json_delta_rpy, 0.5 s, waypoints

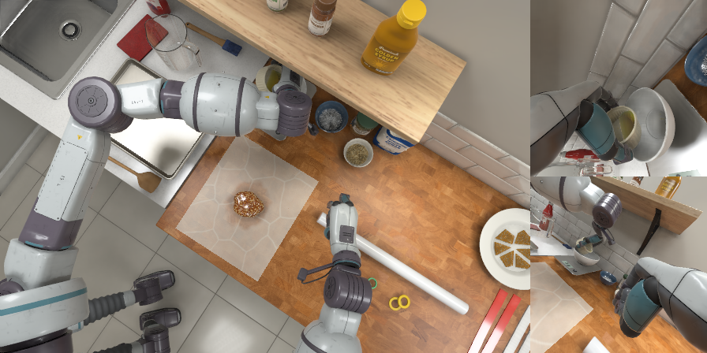R 848 280 1035, 9 40 -91, 37 84 40, 0, tips 30 54 100, 26 59 153, 8 55 93. L 768 676 1022, -39 39 -83, -58 -81 -10, 80, tips 22 -5 154, 30 -107 155, 6 -105 154. Camera 655 259 1988, 3 15 -99, 98 -20 0

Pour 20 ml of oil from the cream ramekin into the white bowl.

{"right": {"position": {"x": -0.3, "y": 0.0, "z": 0.2}, "thumb": {"thumb_x": 0.1, "thumb_y": 0.9, "thumb_z": -0.2}, "index": {"index_x": -0.2, "index_y": 1.1, "index_z": 0.1}, "middle": {"middle_x": 0.0, "middle_y": 0.0, "middle_z": -0.1}}, "left": {"position": {"x": -0.5, "y": -0.6, "z": 1.2}, "rotation": {"roll": 0.5, "pitch": 1.1, "yaw": 0.0}, "grip": 0.55, "thumb": {"thumb_x": -0.1, "thumb_y": -18.9, "thumb_z": 0.0}, "index": {"index_x": -1.2, "index_y": 12.2, "index_z": -0.3}, "middle": {"middle_x": 0.7, "middle_y": 5.0, "middle_z": -0.3}}}
